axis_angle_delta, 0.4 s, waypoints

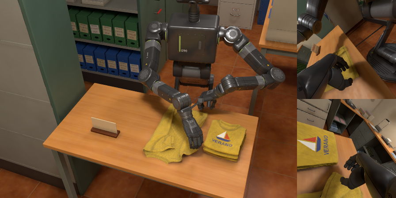R 617 90 75, 0 0 -100, 76 65 0, 31, tips 15 24 125, 21 70 125, 4 70 125, -13 70 122, -28 72 110. L 332 127 67, -1 0 -100, 17 98 0, 31, tips 15 -24 124, 21 -70 125, 4 -70 125, -12 -71 122, -28 -73 109. Base. Camera 1717 157 1260, -75 -20 -64, -22 98 -5

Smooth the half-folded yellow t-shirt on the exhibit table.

right position: 0.1 0.2 -5.8; rotation: -0.68 0.73 0.00 1.8; thumb: 0.0 0.0 0.0; index: 0.0 0.0 0.0; middle: 0.0 0.0 0.0; ring: 0.0 0.0 0.0; little: 0.0 0.0 0.0
left position: 0.0 0.0 -5.1; rotation: -0.99 0.15 -0.04 1.5; thumb: 0.0 0.0 0.0; index: 0.0 0.0 0.0; middle: 0.0 0.0 0.0; ring: 0.0 0.0 0.0; little: 0.0 0.0 0.0
base: 0.0 0.0 0.0
